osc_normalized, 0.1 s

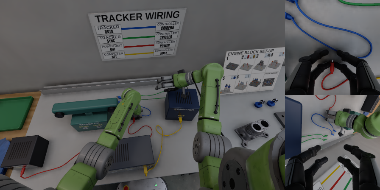R 559 -161 1087, 31 70 -64, -24 71 66, 59, tips 18 -38 147, 18 38 147, -18 21 147, -18 -21 147. L 510 3 866, 11 -1 -99, -11 -99 0, 20, tips 18 18 146, 18 -18 147, -18 -12 145, -18 12 145. Base. Head -6 55. Camera 105 -9 1671, 57 -6 -82, -11 -99 0

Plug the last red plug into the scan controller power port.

[0.000, 0.000, 0.000, 0.000, 0.000, 0.000, 0.05, 0.000, 0.000, 0.000, 0.000, 0.000, 0.000, 0.000, 0.000, 0.000, 0.000, 0.000, 0.000, 0.009, -0.004, 0.046, -0.015, -0.006, 0.000, 0.69, 0.000, 0.000, 0.000, 0.000, 0.000, 0.000, 0.000, 0.000, 0.000, 0.000, 0.000, 0.000, 0.000, 0.000, 0.000, 0.000, 0.000]
